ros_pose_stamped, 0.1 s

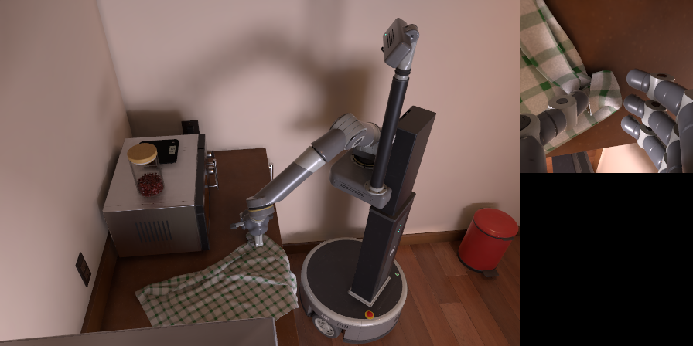R 247 574 962, 34 -22 -91, 77 -50 40, 40, tips 0 -33 176, 30 30 178, 0 30 178, -30 30 178. Camera -479 1373 2166, 50 -58 -64, -77 -64 -1
pose: {position: {x: 0.2472, y: 0.5739, z: 0.9618}, orientation: {x: 0.860, y: 0.466, z: 0.097, w: 0.183}}
gripper: {position: 0.0398}
thumb: {thumb_x: 0.0000, thumb_y: -0.0327, thumb_z: 0.1761}
index: {index_x: 0.0303, index_y: 0.0302, index_z: 0.1780}
middle: {middle_x: 0.0000, middle_y: 0.0304, middle_z: 0.1779}
ring: {ring_x: -0.0303, ring_y: 0.0302, ring_z: 0.1782}

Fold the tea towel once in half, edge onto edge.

pose: {position: {x: 0.2468, y: 0.5730, z: 0.9569}, orientation: {x: 0.860, y: 0.466, z: 0.097, w: 0.184}}
gripper: {position: 0.0410}
thumb: {thumb_x: 0.0000, thumb_y: -0.0338, thumb_z: 0.1765}
index: {index_x: 0.0303, index_y: 0.0301, index_z: 0.1780}
middle: {middle_x: 0.0000, middle_y: 0.0305, middle_z: 0.1778}
ring: {ring_x: -0.0303, ring_y: 0.0303, ring_z: 0.1781}
